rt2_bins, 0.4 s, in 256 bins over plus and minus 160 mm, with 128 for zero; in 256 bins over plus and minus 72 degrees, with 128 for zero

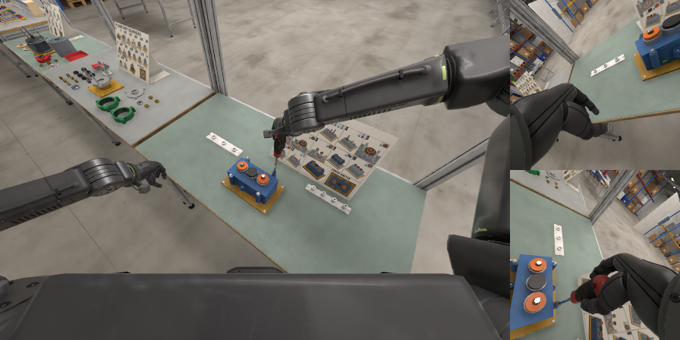R 505 -75 1146, -1 -1 -100, 98 18 -2, 37, tips 12 14 105, 20 64 105, 5 64 105, -8 34 51, -18 34 45. L 421 324 1043, 0 0 -100, -99 17 0, 10, tips 13 -24 105, 13 -56 106, 5 -37 62, -9 -34 55, -18 -33 50. Base. Head 0 56. Camera 124 2 1550, 56 0 -83, 0 -100 0

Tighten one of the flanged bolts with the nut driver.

0 128 127 128 128 129 197 135 128 128 128 128 128 128 128 128 128 128 128 129 128 128 131 128 128 128 128 128 128 225 128 128 128 128 128 128 128 128 128 128 128 128 128 128 128 128 128 128 128 128
